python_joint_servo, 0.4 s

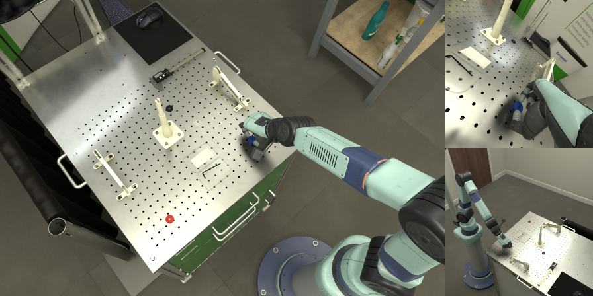R joints -23 14 -30 116 34 17 -33, 511 -10 8, 0 0 -100, 100 0 0, 10, tips 18 29 107, 18 63 108, 6 44 65, -10 41 58, -22 41 52. Camera 246 349 914, 31 -27 -91, -66 -76 1
arm.servo_j([-0.402, 0.245, -0.526, 2.026, 0.585, 0.299, -0.578])
arm.gripper.move(0.010)
arm.move_thumb(0.018, 0.029, 0.107)
arm.move_index(0.018, 0.063, 0.108)
arm.move_middle(0.006, 0.044, 0.065)
arm.move_ring(-0.010, 0.041, 0.058)
arm.move_little(-0.022, 0.041, 0.052)

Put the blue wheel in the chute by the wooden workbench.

arm.servo_j([-0.461, 0.214, -0.586, 2.005, 0.499, 0.346, -0.494])
arm.gripper.move(0.000)
arm.move_thumb(0.018, 0.032, 0.105)
arm.move_index(0.019, 0.059, 0.106)
arm.move_middle(0.006, 0.045, 0.064)
arm.move_ring(-0.010, 0.042, 0.057)
arm.move_little(-0.021, 0.041, 0.052)
